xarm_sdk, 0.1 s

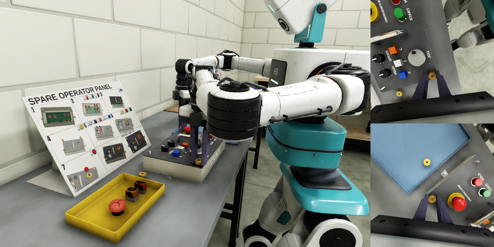R 468 -196 73, 0 0 -100, -44 90 0, 24. L 371 124 72, 0 0 -100, -92 38 0, 24. Base. Camera 336 829 407, 11 -95 -30, -99 -13 3
right.set_servo_cartesian([467.9, -196.4, 72.6, 179.9, -0.1, -154.0])
right.set_gripper_position(161)
left.set_servo_cartesian([371.5, 124.4, 71.7, 179.9, -0.3, -112.3])
left.set_gripper_position(161)
base.move(0.0, 0.0, 0.0)

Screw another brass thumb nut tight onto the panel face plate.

right.set_servo_cartesian([468.9, -196.4, 72.6, 179.9, 0.0, -180.5])
right.set_gripper_position(0)
left.set_servo_cartesian([372.3, 126.4, 71.7, 180.1, 0.2, -138.3])
left.set_gripper_position(0)
base.move(-0.1, 0.0, 0.0)
